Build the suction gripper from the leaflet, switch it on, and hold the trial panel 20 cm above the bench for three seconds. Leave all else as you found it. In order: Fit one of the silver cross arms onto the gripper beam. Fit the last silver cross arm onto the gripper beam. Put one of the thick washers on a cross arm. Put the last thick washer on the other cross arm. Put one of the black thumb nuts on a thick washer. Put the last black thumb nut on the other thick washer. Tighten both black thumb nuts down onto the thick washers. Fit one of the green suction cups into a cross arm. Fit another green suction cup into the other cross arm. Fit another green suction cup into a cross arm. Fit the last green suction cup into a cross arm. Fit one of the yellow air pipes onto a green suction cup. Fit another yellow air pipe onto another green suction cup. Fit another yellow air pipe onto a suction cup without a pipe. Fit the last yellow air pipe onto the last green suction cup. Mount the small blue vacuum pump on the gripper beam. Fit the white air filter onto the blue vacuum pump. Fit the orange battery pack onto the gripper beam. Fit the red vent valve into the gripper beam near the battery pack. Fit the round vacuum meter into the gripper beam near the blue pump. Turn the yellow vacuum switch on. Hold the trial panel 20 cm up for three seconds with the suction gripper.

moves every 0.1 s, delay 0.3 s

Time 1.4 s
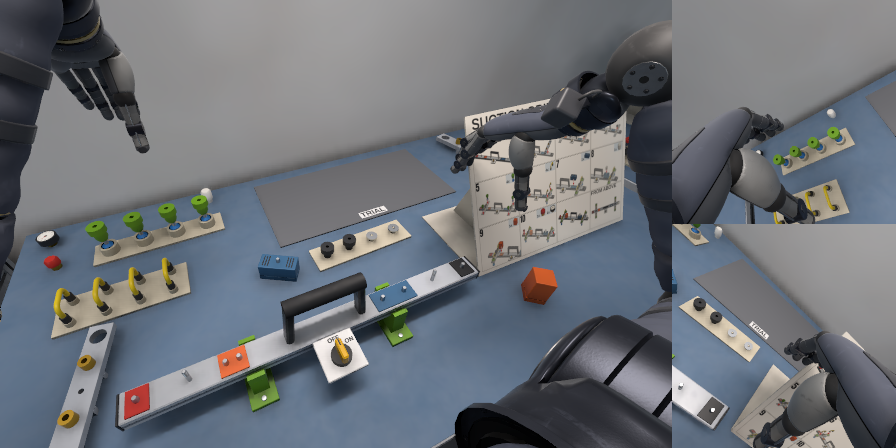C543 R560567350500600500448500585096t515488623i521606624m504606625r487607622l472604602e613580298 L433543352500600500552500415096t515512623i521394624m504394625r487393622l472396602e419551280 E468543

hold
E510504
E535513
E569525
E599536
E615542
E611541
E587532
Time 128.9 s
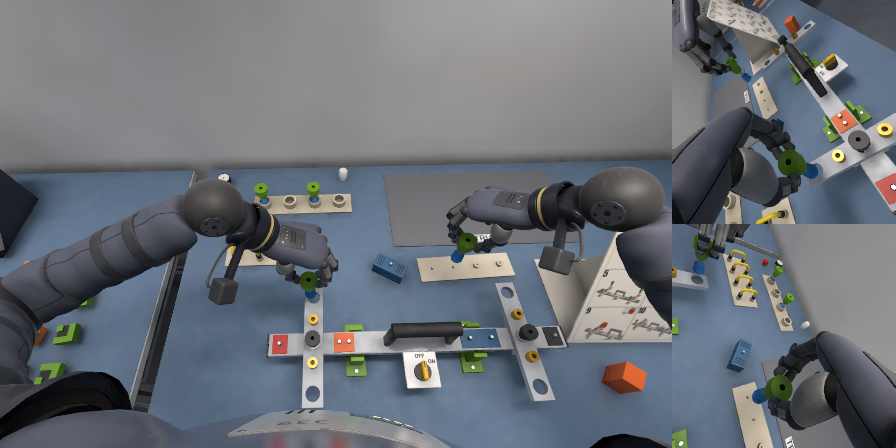C556 R561615317500600501424499565023t515529624i523565625m506567625r490543556l478542551e622593241 L489625307500600500400500497023t515473624i524434626m506436625r490457556l478458551e392595283 E506557

R530507450499493500500e474515438
R531509446499493500500e471508437
R532512445499494500500e465507440
R528515449499496499500e461506447
R520518455499498499500
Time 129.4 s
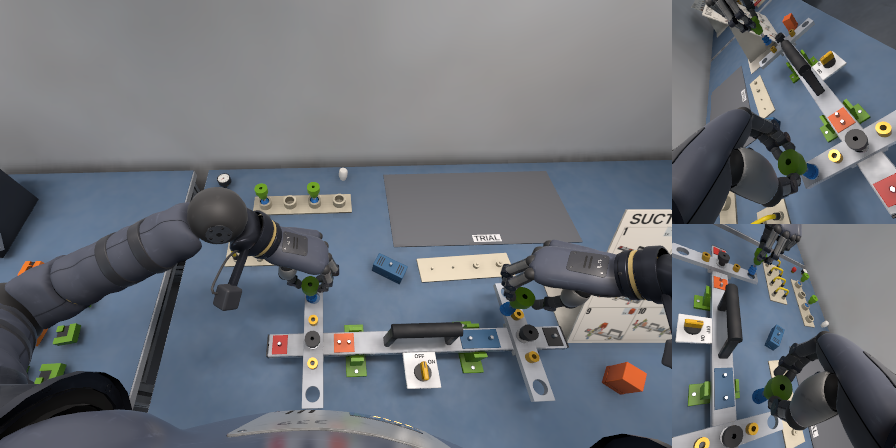C557 R577616292499600501416499555023t515529624i523565625m506567625r490543556l478542551e621589208 L489627306500600500400500497024t515473624i524434626m506435625r490457556l478458551e393596282 E506557

R510520469
R503520483
R500514494t501513496i499495498
Rt500510497i500497499m500493498
hold
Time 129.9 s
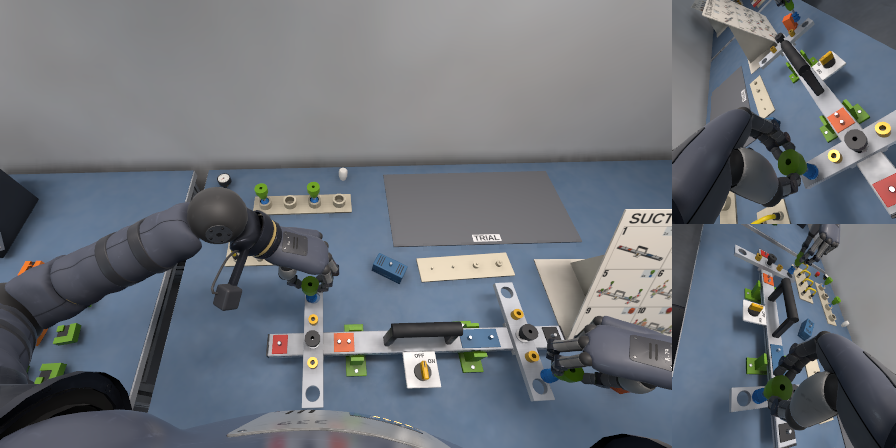C556 R589624268500600501413499549023t515529624i523565625m506567625r490543556l478542551e602591183 L489627306500600500400500497024t515473624i524434626m506435625r490457556l478458551e393596282 E506557

hold
R498502499500499500500 L500502502500501499500
R497503499 L501503504
R498502500 L501503503
L501501501
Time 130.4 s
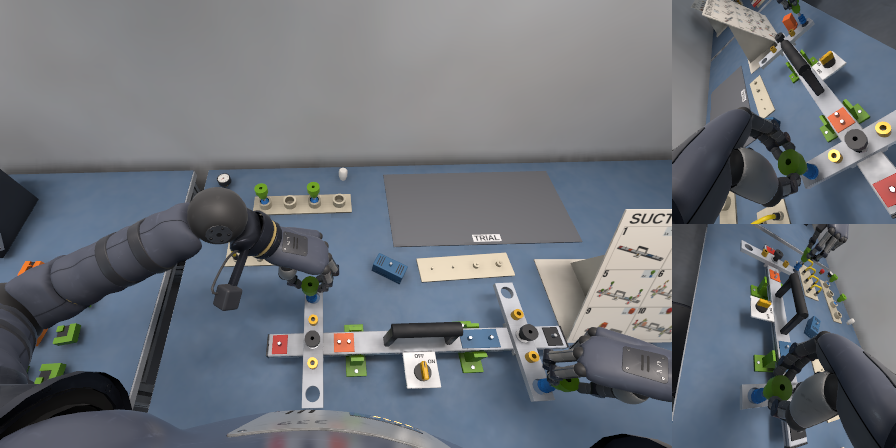C556 R589627266500600500413500549023t515528624i524565625m507567625r490543556l478542551e600592181 L489627306500600500400500497024t515473624i524434626m506435625r490457556l478458551e393596282 E506557

hold
hold
R500500500501500500500t501511497m499494498 Lm500506498
R500501499 L500500499499500500500
R500502499501500501500 L500501499
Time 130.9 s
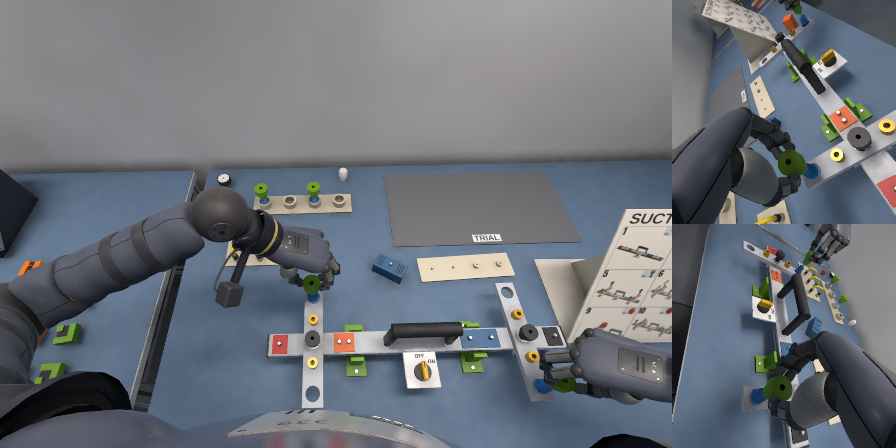C556 R588628266500600500412500548023t515528624i524565625m507567625r490543556l478542551e600592181 L490628307501600500400501498024t515473624i524434626m506435625r490457556l478458551e393597282 E506557

R500503499 L500503500
R500504500 L500505500
R500505500 L500506500
R500505500 L500506500
R500505500 L500505500
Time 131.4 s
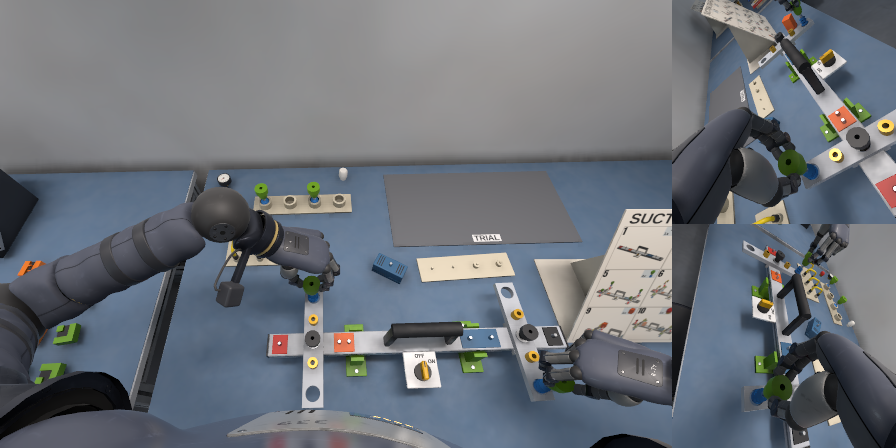C556 R588629265499600502412498548023t515528624i524566625m506568625r490543556l478542551e599592180 L490629307501600499400501498023t515473624i524434626m506436625r490457556l478458551e393597282 E506557

R500506500 L500505499
R500506500 L500505500
R500505500 L500505500
R500505500 L500506500
R500505500 L500506500
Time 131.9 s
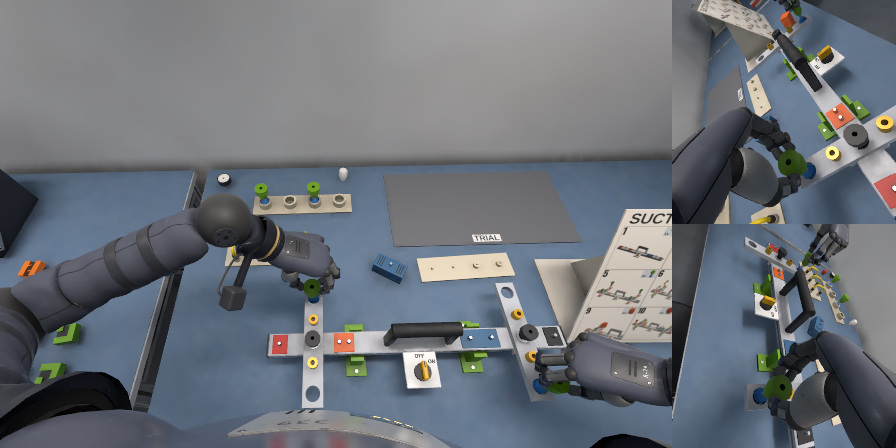C556 R588632265499600502412498548023t515528624i524566625m506568625r490543556l478542551e598592180 L490632307501600499400501498023t515473624i524434626m506436625r490457556l478458551e393597281 E506557

R500505499 L500505500
R500506499 L500505500
R500506500 L500505500
R500505500 L500505500
R500505500 L500506500
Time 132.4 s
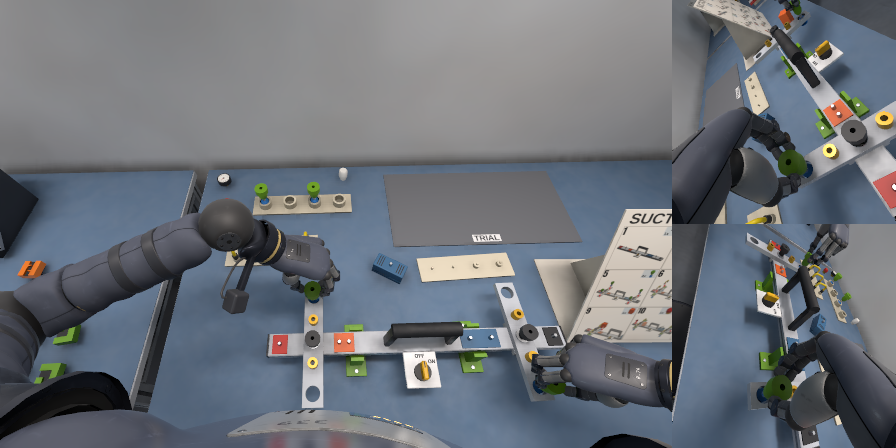C556 R588635265499600502412498548023t515528624i524566625m506568625r490543556l478542551e597593180 L490635307501600499400501498023t515473624i524434626m506436625r490457556l478458551e393598280 E506557

R500505500 L500506500
R500505500 L500505499
R500505500 L500505499
R500506500 L500506500
R500506500 L500506500
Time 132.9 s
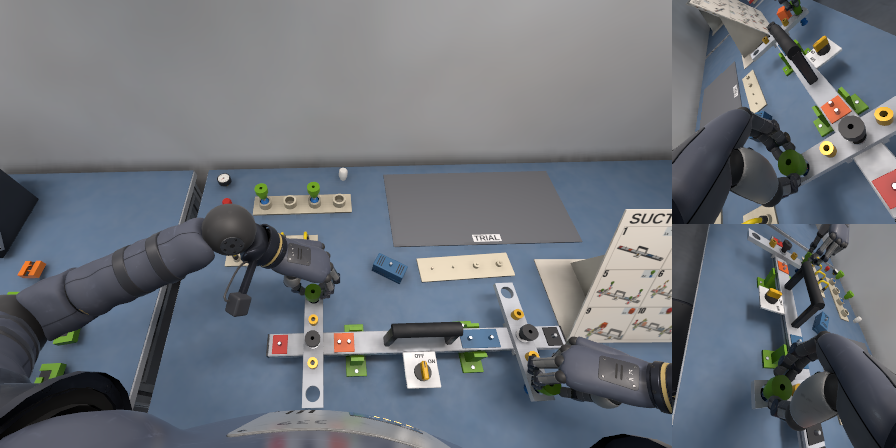C556 R588638265499600502412498548023t515528624i524566625m506568625r490543556l478542551e597594180 L490638307501600499400501498023t515473624i524434626m506436625r490457556l478458551e393599279 E506557

R500505500 L500505500
R500505499 L500505500
R500505499 L500505500
R500505500 L500505500
R500505500 L500505500
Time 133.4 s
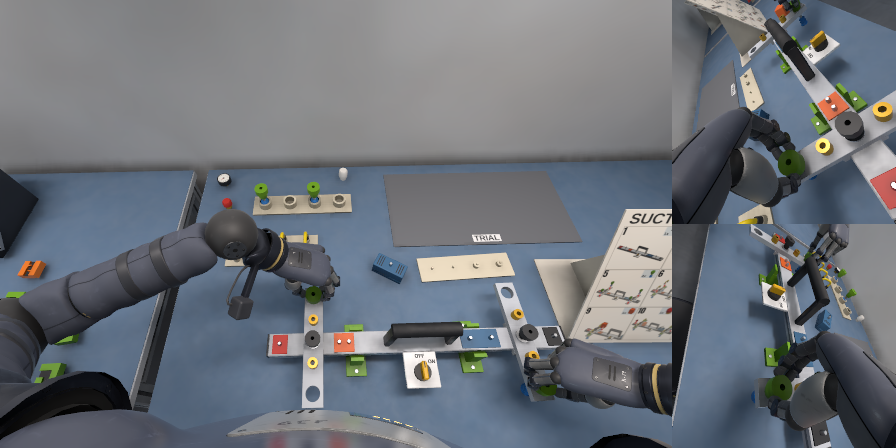C556 R588641265499600502412498548023t515528624i524566625m506568625r490543556l478542551e596594180 L490641307501600499400501498023t515473624i524434626m506436625r490457556l478458551e393600278 E506557

R500505500 L500505500
R500504500t501511497i499496499m500493498 L500504499
Rt501513497i499495499m500492498 Lt501485496
R500503500t501515496i499494499 Lt502483495i498510497m500506497
Rt501516495m500491497 Lt502482495m500507497
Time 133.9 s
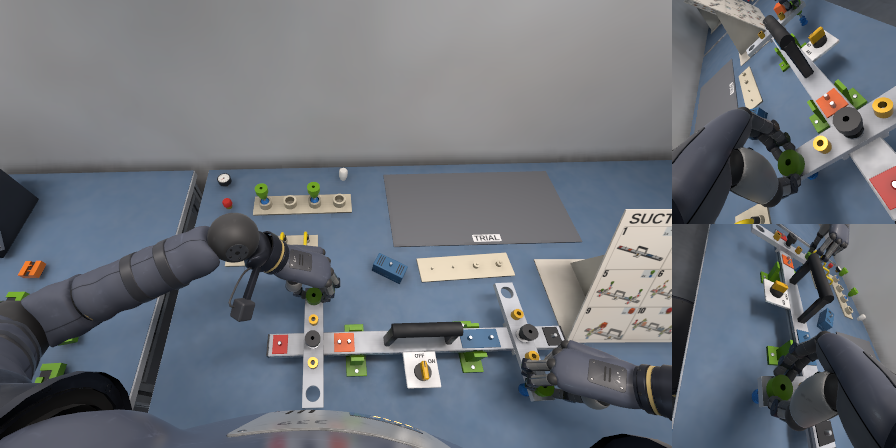C556 R588644266499600502412498548023t515528624i524565625m506567625r490543556l478542551e596595180 L490644308501600499400501498023t515473624i524435626m506436625r490457556l478458551e394600277 E506557

R500500500 L500500500500500500500
Rm500492497
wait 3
Rt501511497i499496499m500494498 L500500500t501488497i499507498m500505498
R500500500t500502500i500499500m500499500 L500499500t500497500i500502500m500501500
Rt500499500i500501500m500501500 Lt500501500i500499500m500499500
R500498501t500498500i500503500m500502500 L500497501t500502500i500498500m500498500
R501490501t500497500i500504500m500503500 L500489501t500503500i500497500m500497500
R501481503t500495500i500506500m500505500r500500501l500500501 L499480503t500505500i500493500m500494500r500500501l500500501
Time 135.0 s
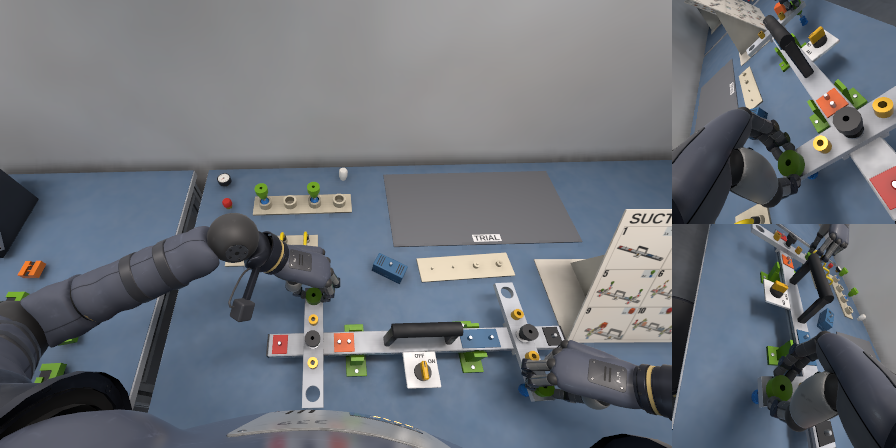C556 R588643265499600502412498548024t515527624i524565625m506567625r490543556l478542551e595595180 L490643307501600499400501498025t514474624i524434626m506436625r490457556l478458551e394600277 E506557

R497477515t500493500i500508500m500507500r500498504l500498504 L495474511500499500500t500507500i500491499m500490500r500500503l500502504
R491477529500501500500t500496500i500504500m500503500r500499503l501497504 L490471521500497500500t500501500i500497499m500496500r500501503l500501503
R481480543500502500500t500493500i500507500m500506500r500498506l500499503 L484474535500494500500t501506500i500494500m500492500r500502507l501502505
R472484551500504500500l501498503 L478480545500491500500l500500503
R467487553500505500500r500500504l501498503e518518556 L474486551500489500500r500500504l500500503
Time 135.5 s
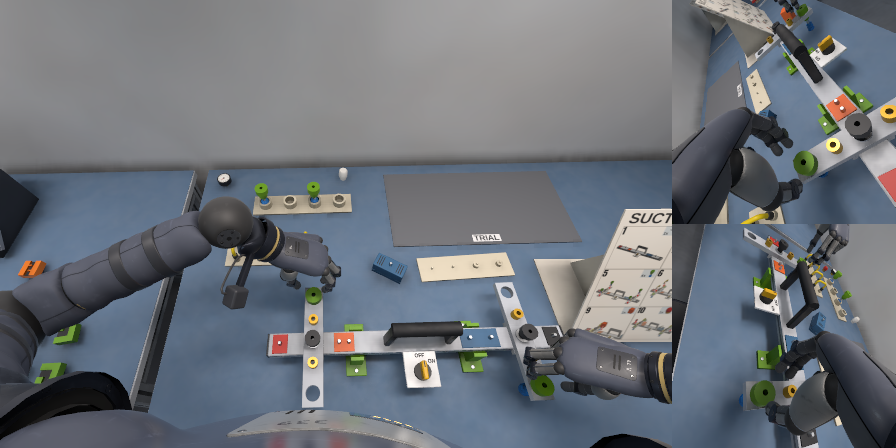C556 R587636270499600502412498548039t515520624i524574625m506574625r490542558l478541553e599594182 L489634311501600500400501497040t514481624i524425625m506427625r490458558l478459553e393598280 E506557

R465489551500506500500r500500502l501499503e509521558 L472490553500487500500t500502500r500500502l501500502
R464490548501507500500r500500502 L472495554500487500500r500500502
R462492546501508501500r500500502 L472499555500487500500
R459495545501508501500l500501501e483523556 L472504554500487501500l500500501
R457498546500508501500r500500501e473523557 L472507552501487501500
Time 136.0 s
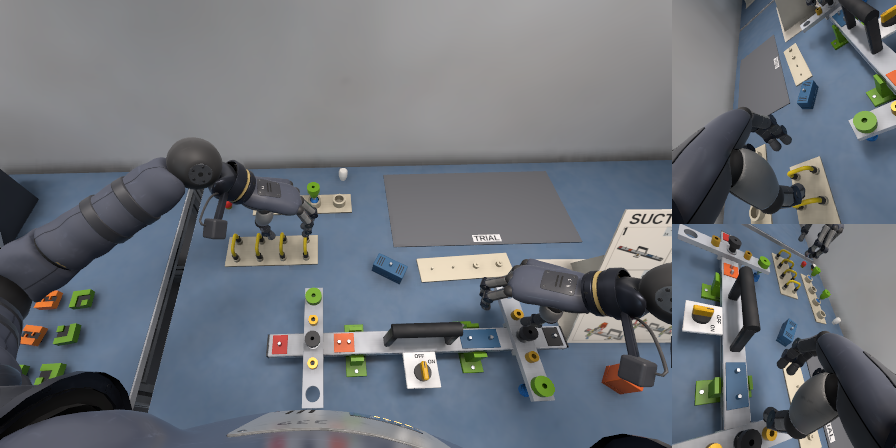C556 R572628296500600501417500555049t515515624i524579625m506579625r490540564l479538558e610602208 L476626336501600500403501478050t515486624i524421626m506421625r490459565l478460558e390591285 E506557

R456499547500508501500l500500501e468520556 L473511552501488500500l500501501
R456499548501508500500e465515554 L474514551501488500500
R456501547501507500500e462512550 L476520546501490501500
R455502546501507500500 L480525539501494501500
R454503546501508501500 L487525523501497500500
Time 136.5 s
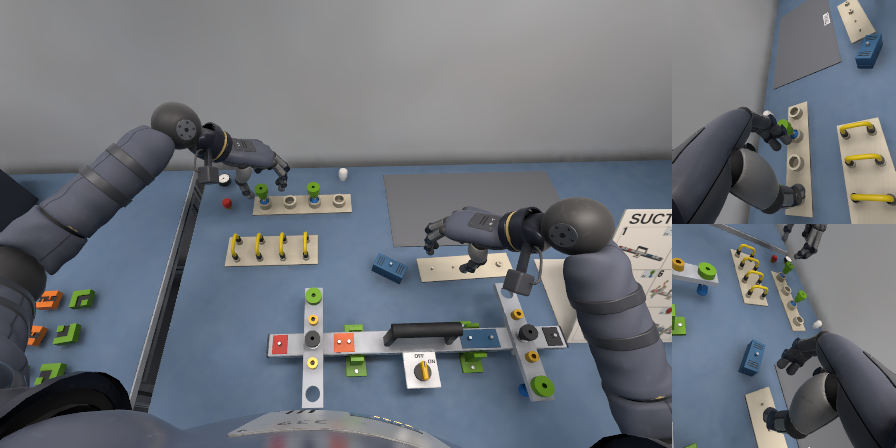C556 R551626321500600500426499567050t515515624i524579625m506579625r490540566l479539559e601613239 L462629364501600499410501456050t515486624i524421626m506421625r490459566l478461559e393589291 E506557

R453502546501508501500 L493520509
R454502545500507500500e468491543 L497512501
R455503545500507500500e483480546
R455505545501508500500e490472547 L501501500500500501500
R454507545501508501500e482471544
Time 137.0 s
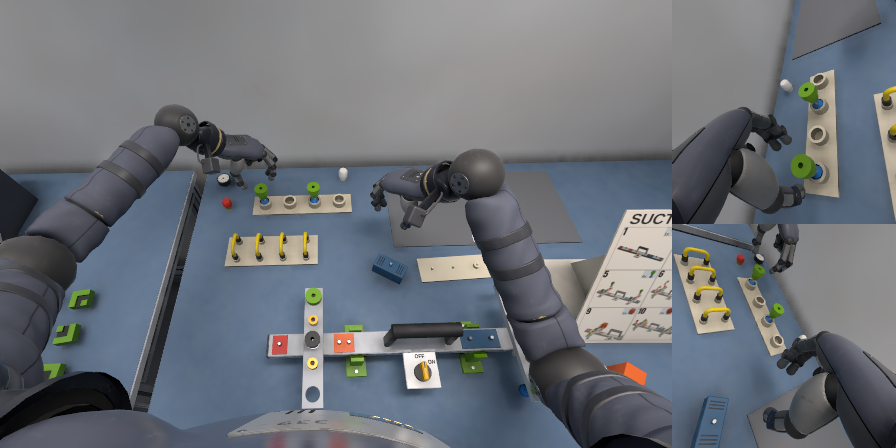C557 R527627346499600500436500576050t515515624i524579625m506579625r490540566l479539559e581616264 L454640378501600500414501449050t515486624i524421626m506421625r490459566l478461560e400591296 E506557

R453508542501506501500e465478535
R451510538501505501500e454482527
R451514530501504500500e457481523 L499499499
R456519523e467477521
R471521513501501501500e482483514
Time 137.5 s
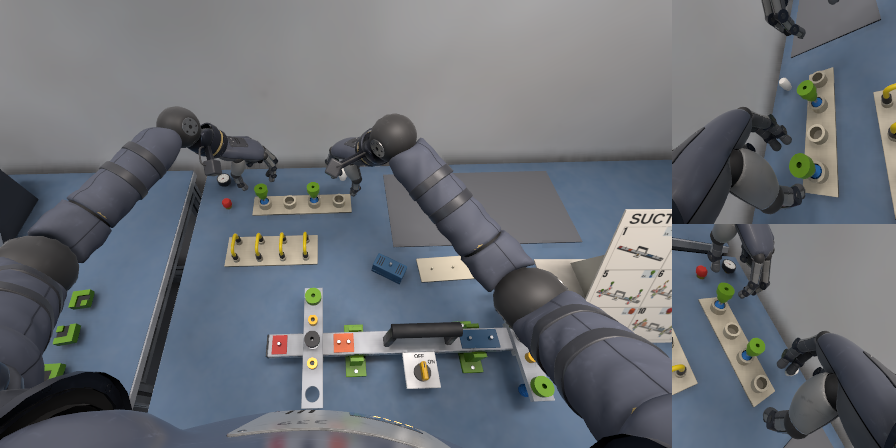C557 R504630369500600500446500584050t515515624i524579625m506579625r490540566l479539559e569603288 L454641378500600500414500449050t515486624i524421626m506421625r490459566l478461560e400591296 E506557

R486519503e495493506
R495512498e500500501
hold
R500501499500500500500
hold
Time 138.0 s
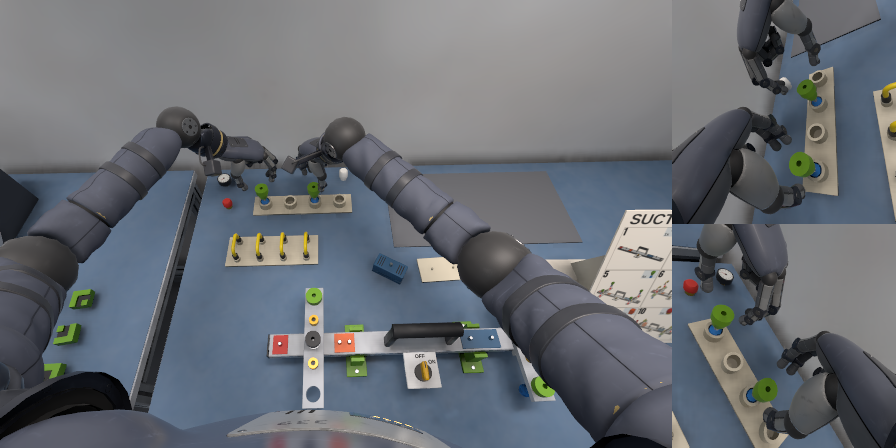C557 R488639378500600500449500586050t515515624i524579625m506579625r490540566l479539559e555593298 L454641378500600500414500449050t515486624i524421626m506421625r490459566l478461560e401591296 E506557

R500502500 L500501500
R499508501e500497502 L501506499
R498515502e499494504 L502512499
R498516502e500494505 L502514499
R498514501t500504500i500496500m500496500e500495504 L501513498t500496500i500505500m500504500
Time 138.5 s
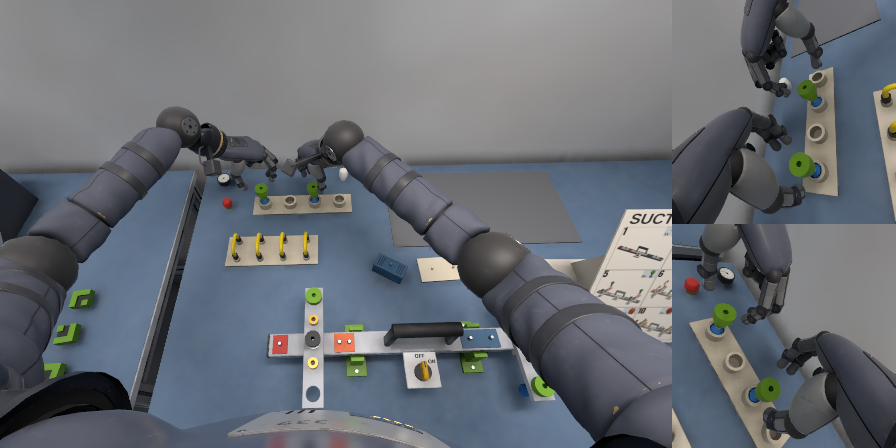C556 R488641378500600500449500586050t515515624i524579625m506579625r490540566l479539559e555594298 L454641378500600500414500449050t515486624i524421626m506421625r490459566l478461560e401591296 E506557

R500509500t500512500i500488500m500488500e501496503 L500508498t500488500i500513500m500511500
R500504500m500488500e501496503 L500503499t500488500i500513500m500511501
R500501500t500510500i500489500m500488500e501497502 Lt500489499i500507499m500512500
Rt500508500i500496500m500495500 Lt500496500i500506500m500505500
Rt500497500i500496500m500500499 Lt500501500i499502500m500501500
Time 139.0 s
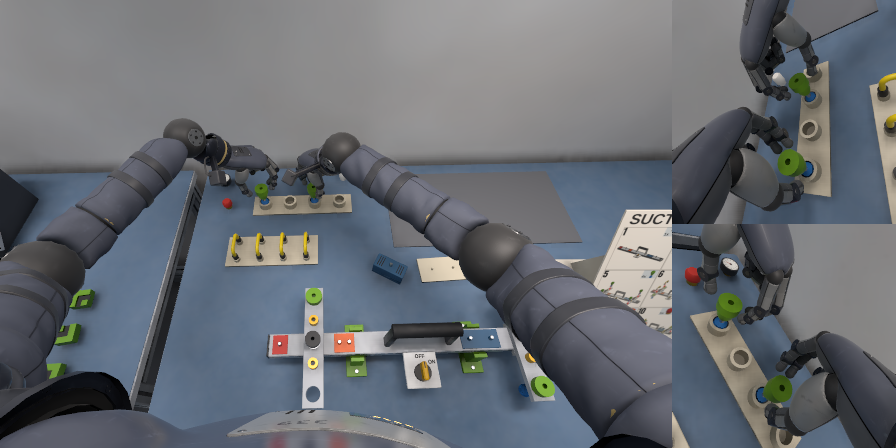C557 R487648378500600500449500586035t515522624i524571625m506571625r490540566l479539559e555591299 L455647378500600500414500449035t515479625i524430626m506428625r490459566l478461560e402593295 E506557

Rt500502499i500499499m500497498 Lt501494499i499506499m500502499r500500499l501499499
Rt500510497i499496499m500493497r500500497l500501498 Lt501486496i498508497m500506497r500500497l501500497
Rt501514497m500493498l501500497 Lt502481495i499509497m500508497l501500497
Rr500500497l501501497 Lt502482495i499509497r500500497l501500497
R501500500i500495499m500493498r500500497l501501497 Lt502482495i499511497m500508497r500500497l501500497
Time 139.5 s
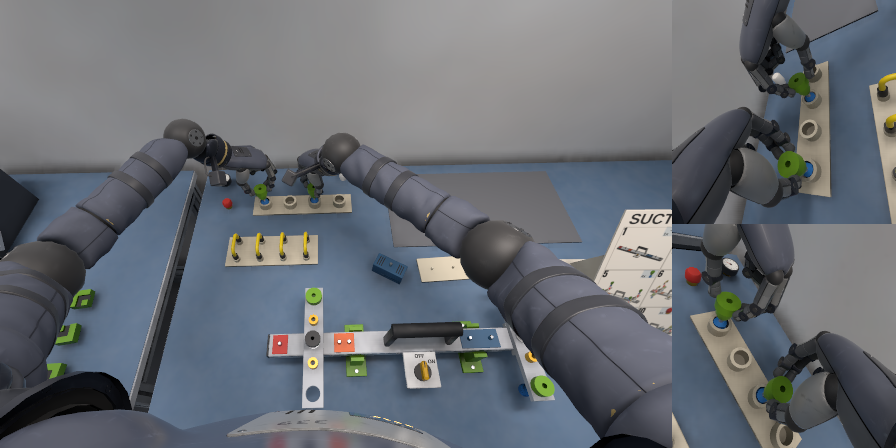C556 R487648378500600500449500586025t515525624i524564625m506566625r490540566l479539559e555590300 L455647378500600500414500449025t515475625i524435626m506435625r490459565l479461559e402593295 E506557

Rm500492498r500500497
Rr500500497l500500498 Lr500500497l500500498
Rt500511497r500500497l500500498
Lr500499497l500499498
R500496500r500501497l500501498 L500495500
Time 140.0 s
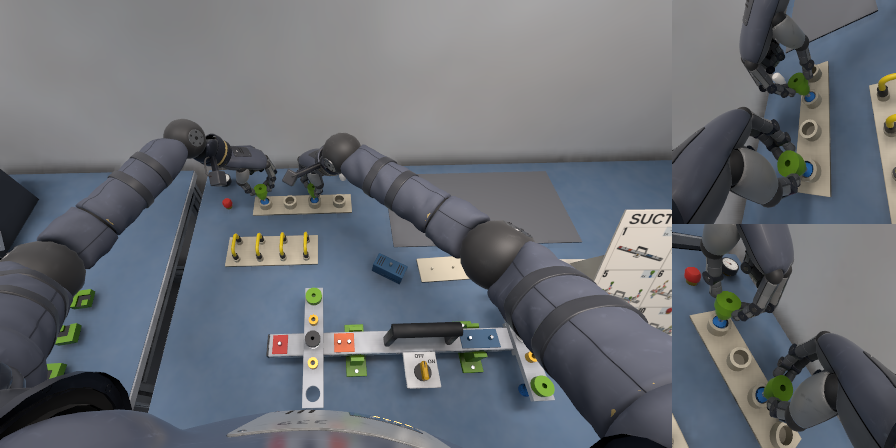C556 R487648379500600500449499586023t516527624i524564625m507566625r490540561l479540555e555590300 L455647378500600500414500449023t515473624i525435626m506436625r490460561l479461554e402593295 E506557

R500487500e507491506 L499486500
R502478499e512487509 L500476497t503482495r500499498l500499499
R505471497t500512497i499496499r499501499l500501499e516488507 L502470492500501500500
R514470489500498500500 L508468480500505500500
R528472479500494500500 L517470465500511500500r499499499l500499499
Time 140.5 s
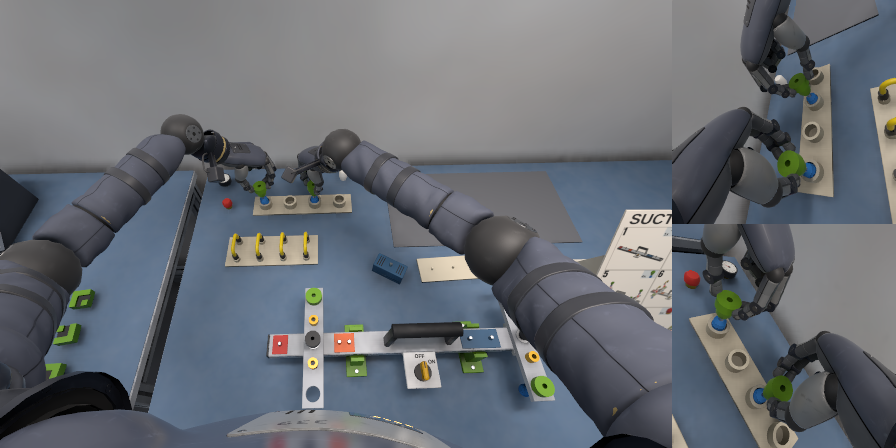C557 R488644379500600500449499586023t516527624i524564625m507566626r490541557l479541552e557589301 L455643377500600500414500449023t514473624i525435626m506436625r490459558l479460552e401592295 E506557

R541478470499491500500t500513497r500501499 L524477452500515500500
R547485466499490500500t500515496i499495498m499491496 L528483446499517500500
R550491466499489500500t501516495i499494498m499490496 L530489444499518500500
R551494467499488500500t501517495i499493498r500501500 L531495445499518500500
R552496467499488500500 L530502446499517499500
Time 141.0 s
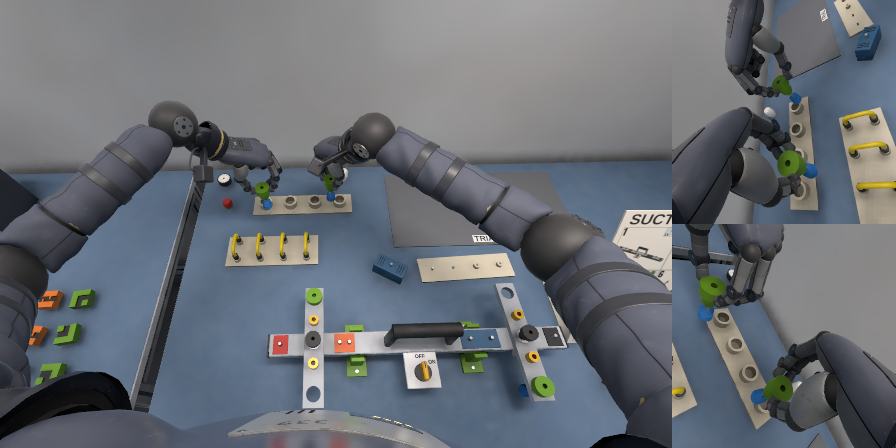C556 R501631369500600501441499581023t516527624i524564625m507566626r490542556l478542551e575587300 L462629361500600501407500464023t515473624i525435626m506436625r490458556l478458551e394589291 E506557

R552498466499488500500 L527509447499516499500
R551501465499489500500 L521513456499512500500
R547501467500491500500 L514515471499506500500
R539502472499493500500 L507512486
R529502480499496500500 L502507495
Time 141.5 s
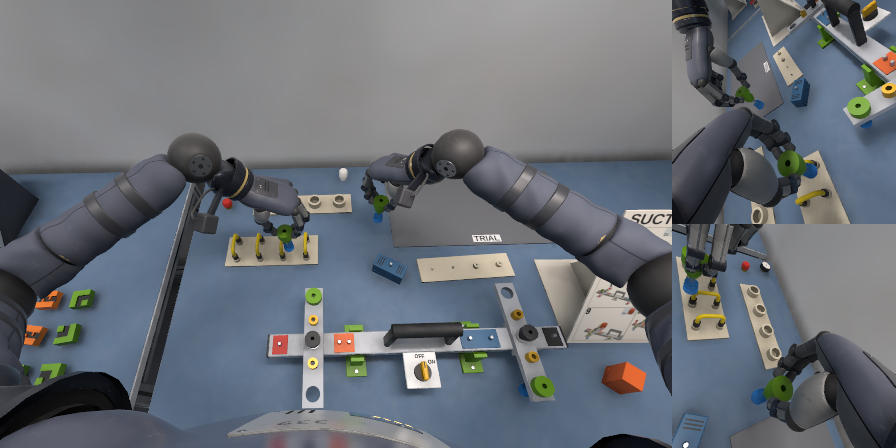C557 R527628350500600501426500567022t516527624i524563625m506565625r490543556l478542551e604585285 L477629332500600500400500494023t515473624i525435626m506436625r490458556l478458551e391591286 E506557

R517501488
R507501495t500514496i499495498m500492497
Rt499511497i499497499m500493497
R500500500
hold
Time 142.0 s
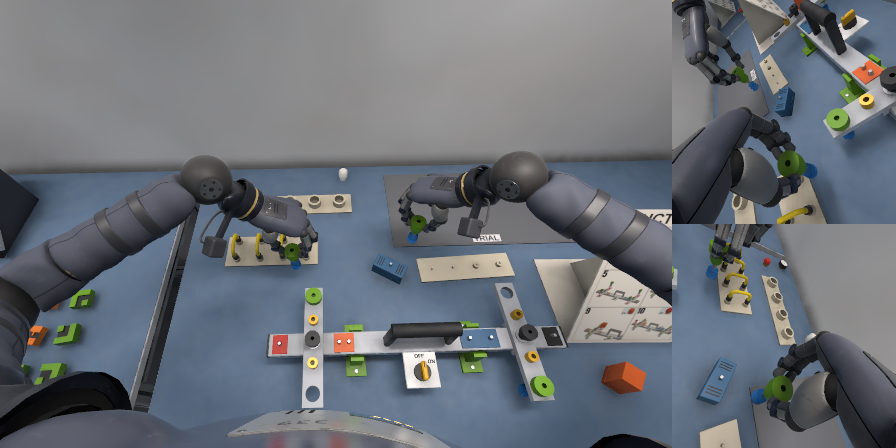C556 R543629339500600501420500561022t516527624i524563625m506565625r490543556l478542551e620581270 L479633327500600500400500496023t515473624i525435626m506436625r490458556l478458551e391593283 E506557

Rm500493498 B498500505
B494500518
B488500536
R498499499 Lt504481495i498511497m500507498r500499500 B483499551
L497499497 B480499559
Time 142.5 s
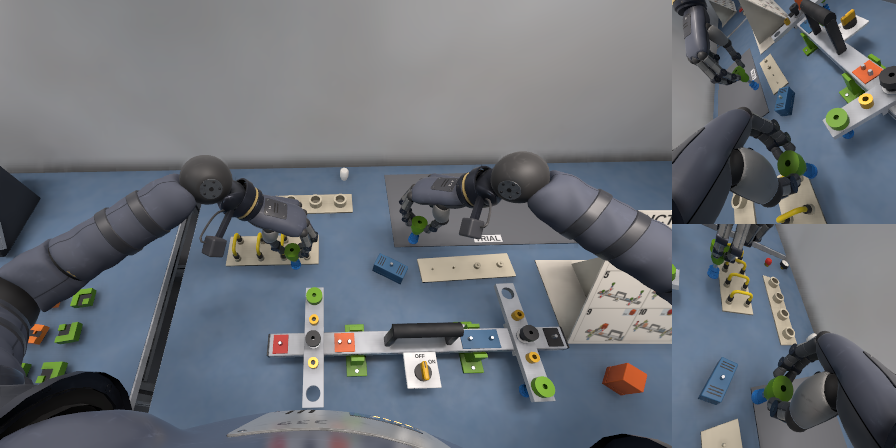C557 R543629339500600500420500561023t515527624i523564625m506566626r490543556l478542551e620581269 L479633327500600500400500496023t515473624i525435626m506436625r490458556l478458551e391593284 E506557

B480499558
B483499549
L502500501 B488500536
B494500518
L502501502
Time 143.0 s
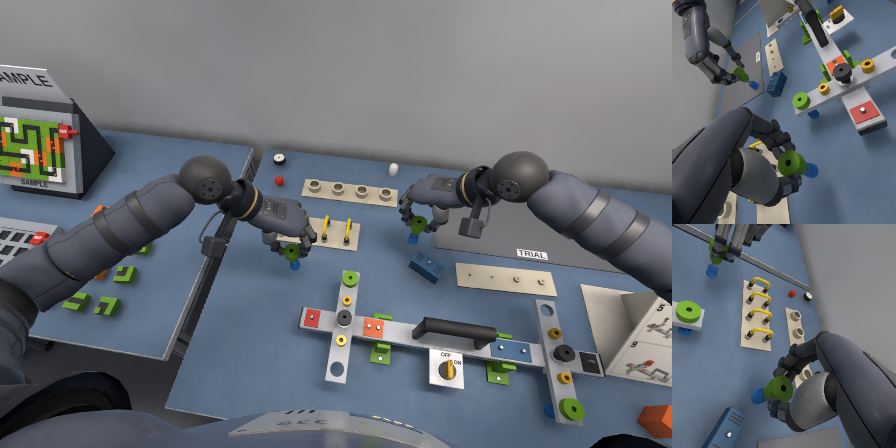C556 R543629339500600500420500561023t515527624i523564625m506566626r490543556l478542551e622581269 L479633327501600500400501496023t516473624i525435626m507436625r490457556l478458551e393593287 E506557

R502500501
R501500500
Lt501482494
L500499499
hold
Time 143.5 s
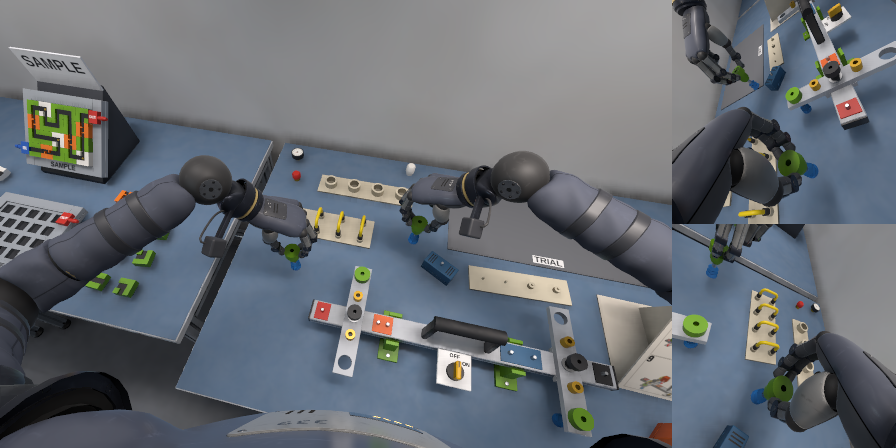C557 R543629339500600500420500561023t515527624i523564625m506566626r490543556l478542551e620581269 L479633327500600500400500496023t516473624i525435626m507436625r490457556l478458551e391593283 E506557

hold
hold
Re496509497
Re491521493
Re487528490
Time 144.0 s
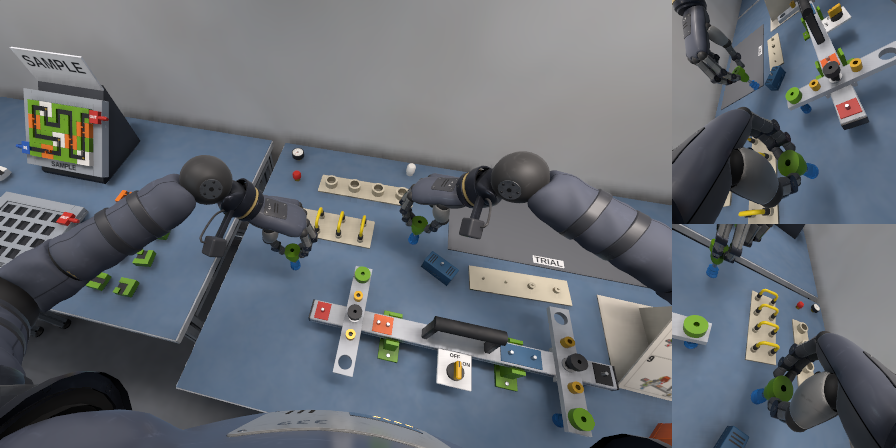C557 R543629339500600500420500561023t515527624i523564625m506566626r490543556l478542551e620581269 L479633327500600500400500496023t515473624i525435626m507436625r490457556l478458551e391593283 E506557

Re484529490
Re481529491
Re479529491
Re476529492
Re473528492
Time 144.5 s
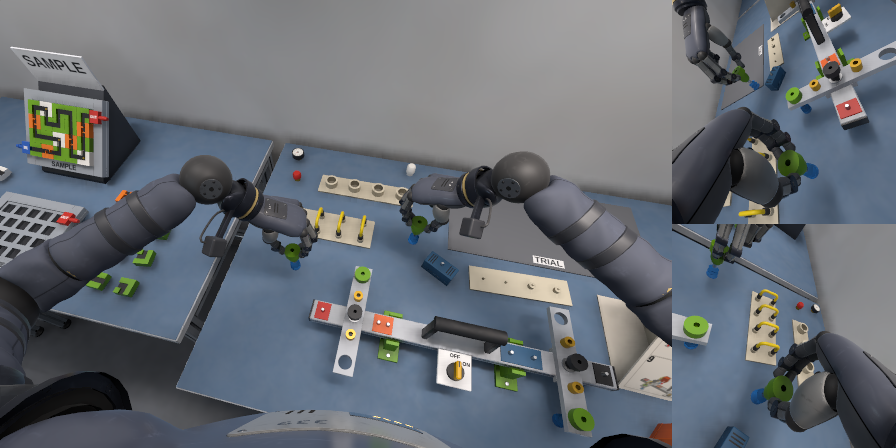C556 R543629339500600500420500561023t515527624i523564625m506566626r490543556l478542551e615591266 L479633327500600500400500496023t515473624i525435626m507436625r490457556l478458551e391594283 E506557

Rt501511498i500496499m500491497e470527493
Rt501513497i500495499e470524494
Rt501515496m500490496e479515496
Rt500512497i499497499m500492497
hold
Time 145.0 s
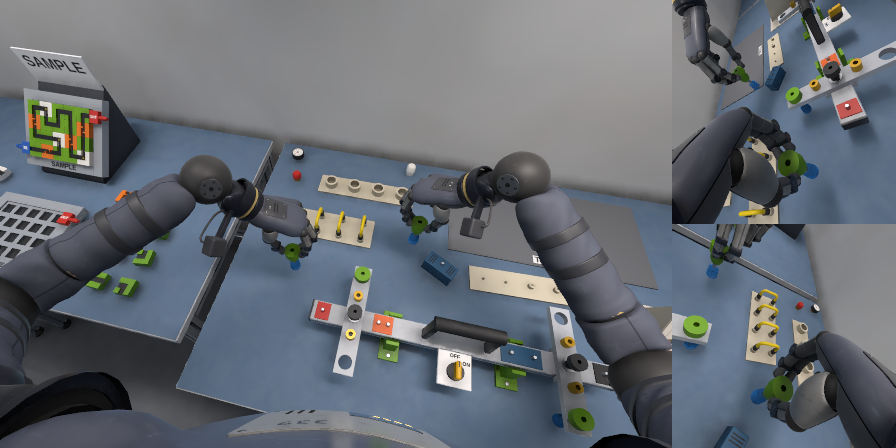C556 R543629339499600500420499561023t515527624i524564625m506566626r490543556l478542551e602606262 L479633327500600500400500496023t515473624i525435626m507436625r490457556l478458551e391593283 E506557

hold
hold
R509497495 L507493500
R519495488 L515486498500501500500
R532492480500499500500 L526478488500503500500
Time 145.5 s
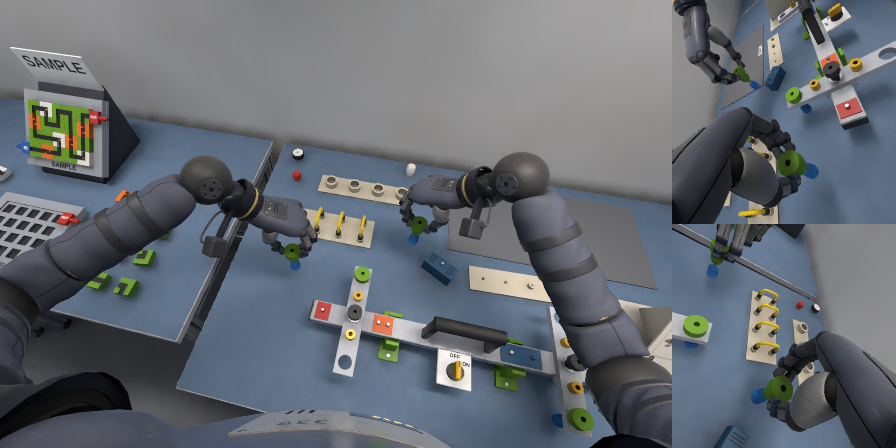C556 R543629339500600500420500561023t515527624i523564625m507566626r490543556l478542551e596610261 L479633327500600500400500496023t515473624i525435626m507436625r490457556l478458551e391594283 E506557

R541490474500497500500 L534473474500505500500
R548488470500496500500t501512497i500496499 L536474460500507500500
R551488468499496500500t501514496i500495499m499491496e532483463 L533478451500507500500
R550488467499496500500t501516496m499490496e528481461 L529484447500508500500
R549490468499496500500t501517495i499494498m499489496e525479461 L526489446500508500500
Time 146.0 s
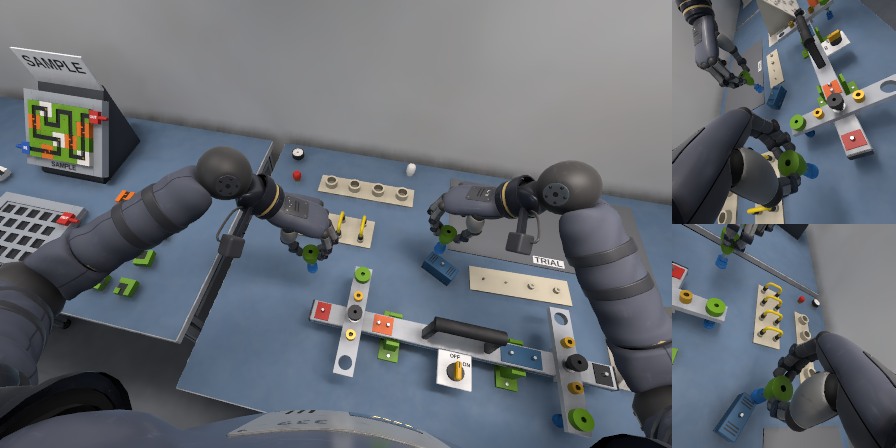C557 R558625330500600501419500558023t515527624i523564625m507566626r490543556l478542551e606607252 L491624319500600500400500502023t515473624i525435626m507436625r490457556l478458551e397595289 E506557

R550492468499495500500e522478461 L522496446500508500500
R551495468499495500500e517480461 L517502446500508500500
R552498466500496500500e510483461 L508512452500507500500t503483495i497512496
R551502466500496500500e504488463 L499520460499505500500
R544510469499497499500e498495470 L494523475
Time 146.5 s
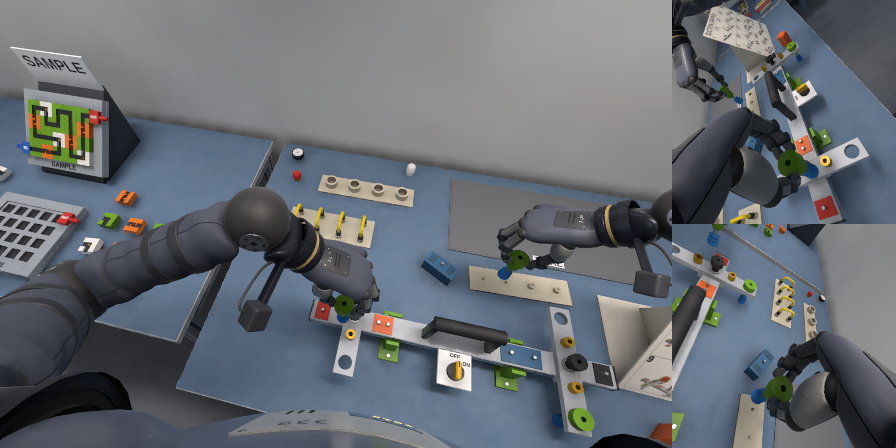C556 R585620312500600500415500552022t516527624i524563625m506565625r490543556l478542551e620596231 L505618291500600500401500516023t515473624i525435626m507436625r490457556l478458551e409601292 E506557

R535517476499498499500 L493520490
R521521486 L495512499
R510520494
R503513498t499514496i499496499m500491496
Rt499511497i499498499m500492497 L500500500
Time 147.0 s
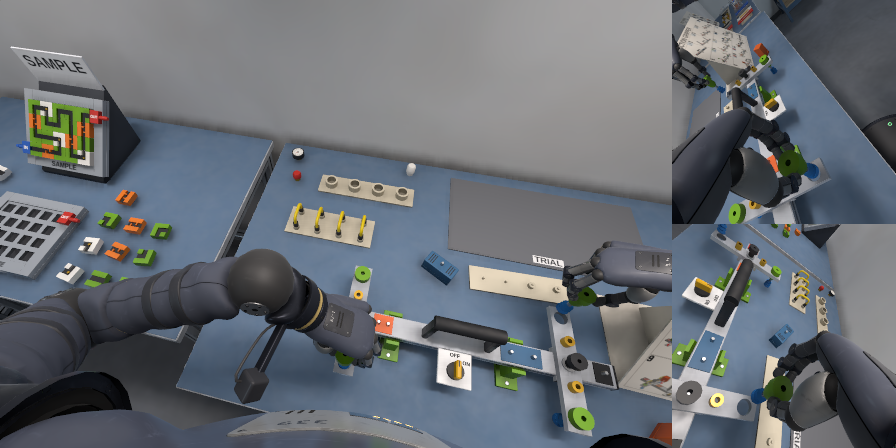C556 R607624297500600501412499547022t516527624i524563625m506565625r490543556l478542551e621592213 L504627277500600500402500522023t516473624i524435626m506436625r490457556l478458551e408606284 E506557

hold
Lt501482496m499507497
hold
R500501499501500500500 L502502502501500500500
R500501497503500499500 L503503503502500499500
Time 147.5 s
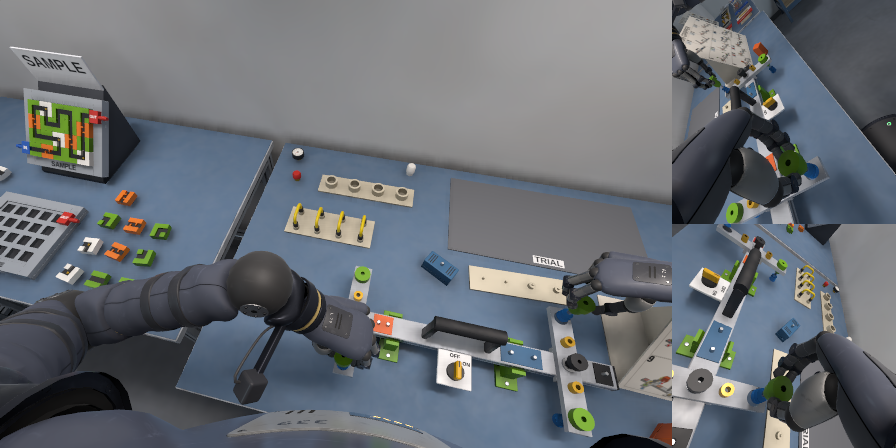C556 R608628296500600500412500547023t516527624i523564624m506565625r490543556l478542551e620593211 L504628277500600499402500522023t516473624i524435626m506436625r490457556l478458551e407606283 E506557

R500501496 L502502502
hold
hold
hold
Lt501482494i499511497
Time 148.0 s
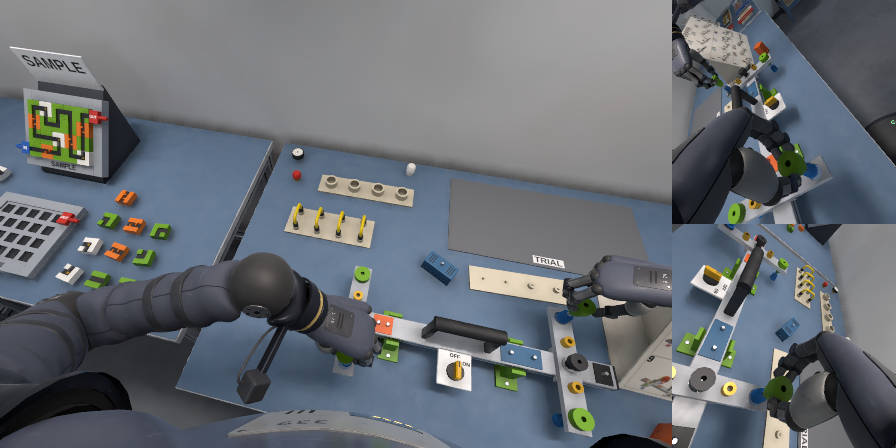C556 R609629295501600503412500547023t516527624i523564624m506565625r490543556l478542551e618594209 L505629277501600501402501522023t516473625i523435625m505436625r490457556l478458551e407607283 E506557

hold
L500499499500500501500
L499499498500500502500
Rt498511497i500497500 L500499498500500502500
hold
